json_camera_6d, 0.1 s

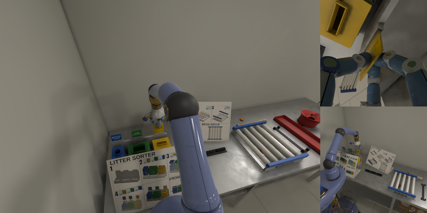R -11 117 834, 5 78 62, -24 -60 77, 0, tips 0 -11 144, 7 3 143, -3 2 144. Base. Camera 828, 0 -79 -61
{"arm": {"position": [-0.011, 0.117, 0.834], "rotation": [-0.970, 0.186, -0.155, -0.237, -0.597, 0.766], "gripper": 0.000, "thumb": [0.000, -0.011, 0.144], "index": [0.007, 0.003, 0.143], "middle": [-0.003, 0.002, 0.144]}, "base": [0.000, 0.000, 0.000]}

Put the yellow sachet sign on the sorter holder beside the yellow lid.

{"arm": {"position": [-0.008, 0.121, 0.837], "rotation": [-0.971, 0.162, -0.175, -0.238, -0.599, 0.765], "gripper": 0.017, "thumb": [0.000, 0.007, 0.133], "index": [-0.015, -0.009, 0.125], "middle": [0.020, -0.012, 0.123]}, "base": [0.000, 0.000, 0.000]}
